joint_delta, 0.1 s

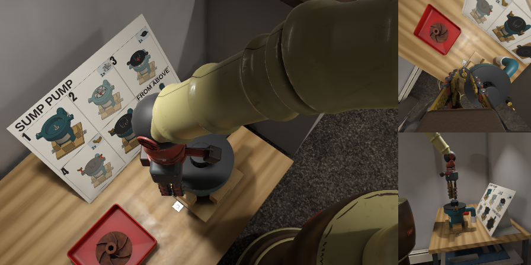R joints -31 4 36 104 0 36 -21, 435 244 211, 0 0 -100, 79 -61 0, 31. Torso joints 259. Camera 208 336 942, 36 -25 -90, -59 -81 -1

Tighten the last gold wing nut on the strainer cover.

R500506503497500495500496
